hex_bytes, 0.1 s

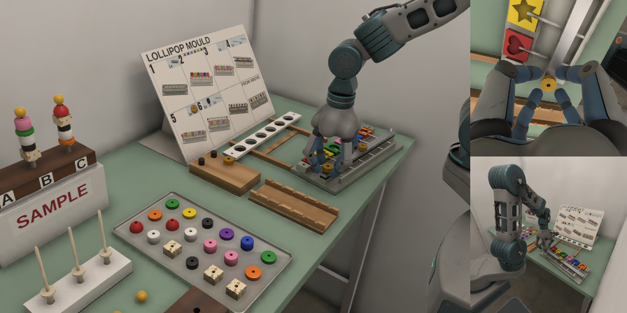R 246 524 836, 0 100 0, 35 0 -94, 37, tips 0 -28 157, 28 0 158, 0 28 157, -28 0 157. Base. Camera 1434, 2 52 85, 100 -4 0

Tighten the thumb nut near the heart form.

800800800800800800C4D800800800800800800800800800800800800800800800
